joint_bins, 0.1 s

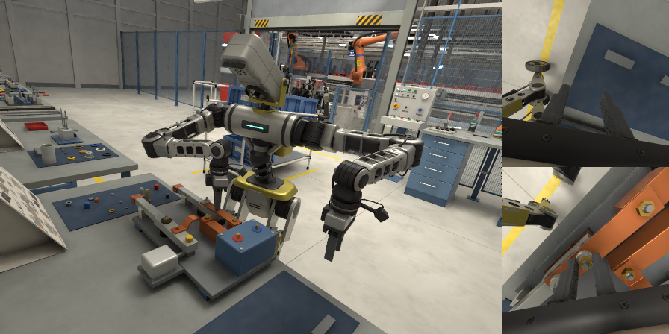R joints 68 21 -82 122 -108 100 144, 292 -24 110, 0 0 -100, 72 70 0, 21. L joints 118 79 -122 105 -86 85 -72, 389 413 167, 0 0 -100, 100 -9 0, 45. Torso joints 427. Base. Camera 1031 489 588, -83 -44 -34, -50 86 10

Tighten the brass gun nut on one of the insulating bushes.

128 128 128 128 128 128 128 72 128 128 128 128 128 128 128 105 128 128 128 128
